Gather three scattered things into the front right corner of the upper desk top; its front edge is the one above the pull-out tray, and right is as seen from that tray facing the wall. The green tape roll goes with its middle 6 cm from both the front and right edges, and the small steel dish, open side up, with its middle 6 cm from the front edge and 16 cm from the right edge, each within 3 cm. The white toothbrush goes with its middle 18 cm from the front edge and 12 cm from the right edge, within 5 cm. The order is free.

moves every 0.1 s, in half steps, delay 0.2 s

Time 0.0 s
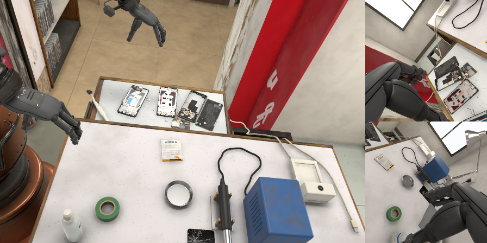C549 R453621337500600500600500499081t513490603i518589604m503590605r489590602e368530318 L491634441500600500400500501081t513510603i518411604m503411605r489410602e406541449

hold
R504504498500502500500
R508514497500504500500
R517524496500506500500
R523534494500508500500
R531544491500512500500
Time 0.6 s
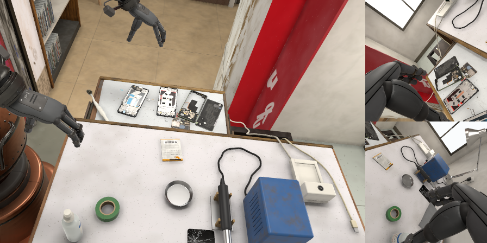C549 R456624337500600500600500496081t513490603i518589604m503590605r489590602e372531317 L491634441500600500400500501081t513510603i518411604m503411605r489410602e406541449

R539552492500514500500
R543556490500514500500
R543558488500516500500
R541560488500516498500
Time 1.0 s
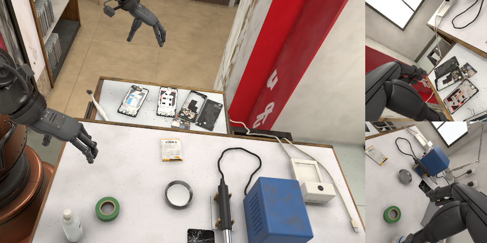C549 R464635335499600500599501486081t513490603i518589604m503590605r489590602e387536316 L492634441500600500400500501081t513510603i518411604m503411605r489410602e406541449

R541560488500516498500
R541558488500516500500
R539560490500514500500
R533564491500512500500
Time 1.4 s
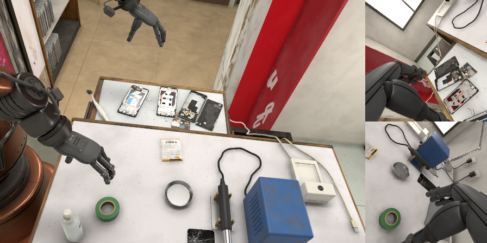C549 R473648332499600500597501474081t513490603i518589604m503590605r489590602e402545314 L492634441500600500400500501081t513510603i518411604m503411605r489410602e406541449

R527566491498510498500
R519564492498508498500 L498498500
R511560495500506500500
R506552497
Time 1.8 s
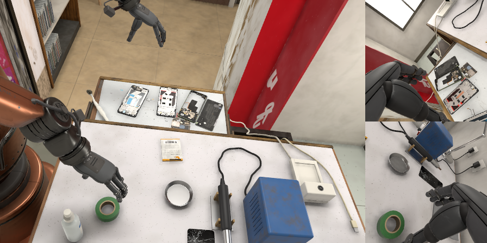C549 R479663330500600500594500467081t513490603i518589604m503590605r489590602e413557313 L491634441500600500400500501081t513510603i518411604m503411605r489410602e406541449

R506542497500502500500
R504532498
R500522500
R498512500
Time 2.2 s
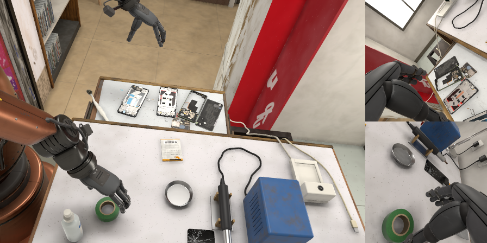C549 R481673330499600500594501465081t513490603i518589604m503590605r489590602e419565311 L491634441500600500400500501081t513510603i518411604m503411605r489410602e406541449

hold
hold
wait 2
R500506500i500498500r500496500
R498516500t500511503i500494502m500497501
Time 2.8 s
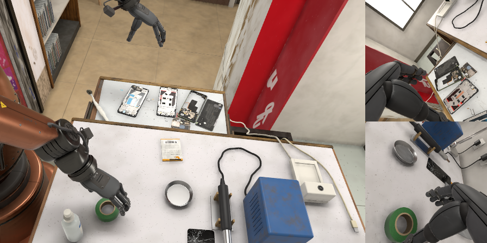C549 R481674329499600500594501465081t513490603i518589604m503590605r489590602e419566311 L491634441500600500400500501081t513510603i518411604m503411605r489410602e406541449

R498524500500502498500t500503501i500497501m500496500
R500530500t500515503i500491502m500495500
R500534498t500498500i500501500m500498500
R500534498t500497499i500502499
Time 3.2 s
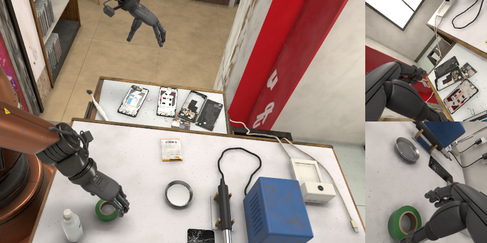C549 R480679329500600500593500464076t513496605i518584606m503586605r490586602e421571310 L491634441500600500400500501081t513510603i518411604m503411605r489410602e406541449

R500530500
R500526500
R500518500
R500512500
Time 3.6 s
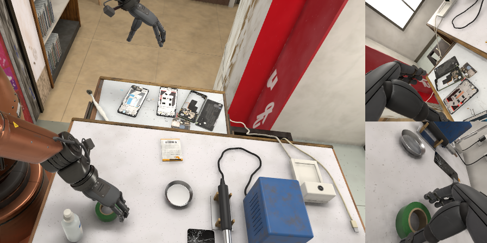C549 R481686329500600500593500464078t512494604i518582606m503586606r490586602e424577309 L491634441500600500400500501081t513510603i518411604m503411605r489410602e406541449

R500506500
hold
hold
Rt500506500i500501499m500496499r500495500
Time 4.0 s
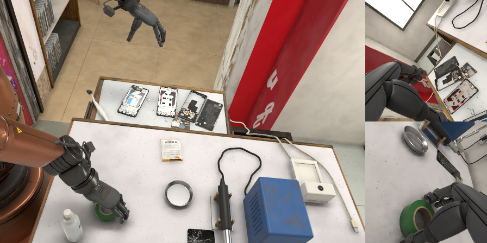C549 R481688329500600500593500464078t512493604i518582606m503586606r490586602e424579308 L491634441500600500400500501081t513510603i518411604m503411605r489410602e406541449

hold
Ri500501499m500496500r500495500
Rt500505500m500495500r500495500
Rt500506500i500503498m500494500r500495500
Rt500506500i500503498m500495500r500495500
Rt500506500i500508498m500495500r500495500
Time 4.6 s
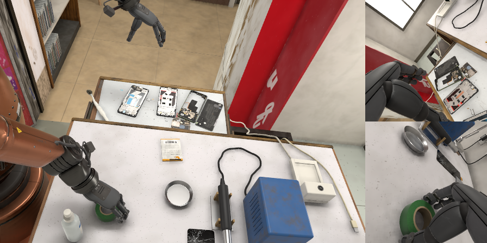C549 R481688329500600500593500464066t513500604i517579607m503580605r490579602e424579308 L491634441500600500400500501081t513510603i518411604m503411605r489410602e406541449

Rt500505500m500495500r500495500
Rt500501500m500495500r500495500
Rt500506500i501500500m500499500r500502500
Rt500513500i500494502m500497500r500504500
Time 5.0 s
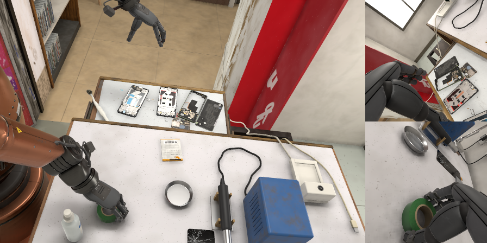C549 R481688329500600500593500464062t513505604i517585605m503575605r490573602e424579308 L491634441500600500400500501081t513510603i518411604m503411605r489410602e406541449

Rt501520498i500490502m500496499
Rt500517499m500494500
Ri500494501m500489499r500499500
Rt499513498i500495501m501486499r500498500
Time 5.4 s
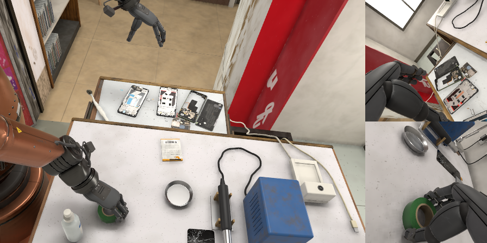C549 R481688329500600500593500464055t514511605i518579607m503578605r490576602e424579308 L491634441500600500400500501081t513510603i518411604m503411605r489410602e406541449

Rt499514498r500497500
Rm501486499
R498498500
R498490502
R500480502
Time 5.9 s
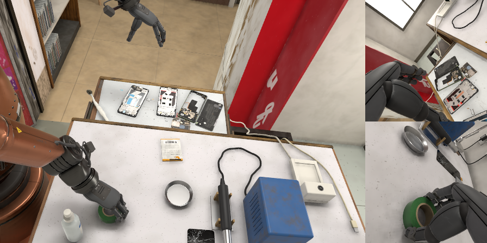C549 R481688329500600500593500464054t513510605i518577607m503577605r489574602e424578308 L491634441500600500400500501081t513510603i518411604m503411605r489410602e406541449

R500470502e493470511
R499462506500498500500
R494456518500494500500
R485458531500490500500
